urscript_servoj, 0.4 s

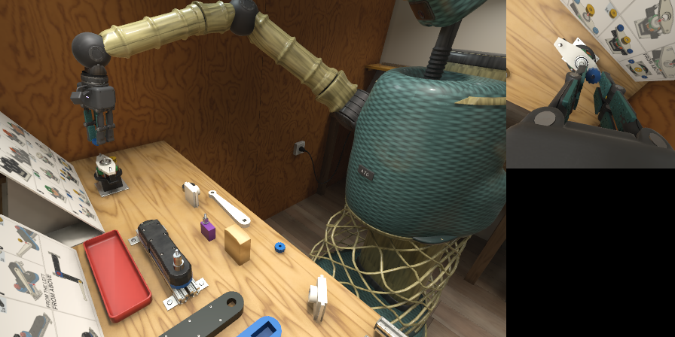R joints 132 29 33 72 -48 -69 -23, 922 -344 165, 13 -1 -99, 66 -75 9, 24. Torso joints 455. Base. Camera 814 501 485, -37 -79 -49, -92 40 4
servoj([2.2993, 0.5126, 0.5710, 1.2535, -0.8305, -1.2042, -0.4024])
rq_move(200)
set_torso([0.455])
set_base([0.000, 0.000, 0.0000])

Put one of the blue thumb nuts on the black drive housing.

servoj([2.2137, 0.5081, 0.5707, 1.1263, -0.7840, -1.3213, -0.4896])
rq_move(254)
set_base([0.000, 0.000, 0.0001])
